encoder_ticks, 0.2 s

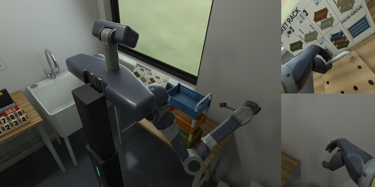R joints 80 48 -46 92 61 -60 -20, 540 -480 426, 48 0 -88, 88 0 48, 40, tips 15 19 124, 24 74 125, 6 74 125, -10 40 66, -21 39 59. L joints 45 26 -16 59 30 -54 -40, 530 434 96, 0 0 -100, -100 0 0, 9, tips 15 -36 124, 23 -59 125, 6 -59 125, -10 -41 58, -21 -40 52. Torso joints 731. Base. Camera -365 -600 1138, 54 58 -62, 72 -70 -3
2953,2591,1521,3098,2748,1366,1817,40,15,19,124,24,74,125,6,74,125,-10,40,66,-21,39,59,2561,2342,1866,2724,2386,1438,1593,9,15,-36,124,23,-59,125,6,-59,125,-10,-41,58,-21,-40,52,731,0,0,2048

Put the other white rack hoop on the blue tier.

2953,2591,1521,3097,2748,1366,1817,40,15,19,124,24,74,125,7,75,126,-10,40,66,-21,39,59,2562,2336,1864,2785,2372,1386,1614,0,16,-47,120,22,-53,123,6,-54,123,-11,-42,56,-21,-41,51,731,0,0,2048
